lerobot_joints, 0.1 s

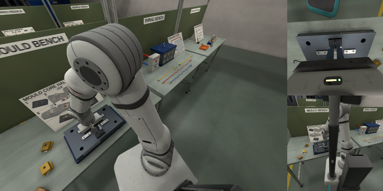R joints -40 14 130 0 35 -159, 352 247 130, 1 0 -100, -34 94 0, 9. Torso joints 533. Base. Head -29 47. Camera -6 112 714, 60 -33 -73, -48 -88 0
{"j1.pos": -40.3, "j2.pos": 14.1, "j3.pos": 130.3, "j4.pos": -0.1, "j5.pos": 35.3, "j6.pos": -159.4, "grip.pos": 8, "t1.pos": 532.7, "forward.pos": 0.0, "left.pos": 0.0, "turn_left.pos": 0.0, "pan.pos": -28.7, "tilt.pos": 46.9}

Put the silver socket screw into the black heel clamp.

{"j1.pos": -40.3, "j2.pos": 14.5, "j3.pos": 130.4, "j4.pos": -0.1, "j5.pos": 34.8, "j6.pos": -159.4, "grip.pos": 0, "t1.pos": 532.7, "forward.pos": 0.0, "left.pos": 0.0, "turn_left.pos": 0.0, "pan.pos": -28.6, "tilt.pos": 47.0}
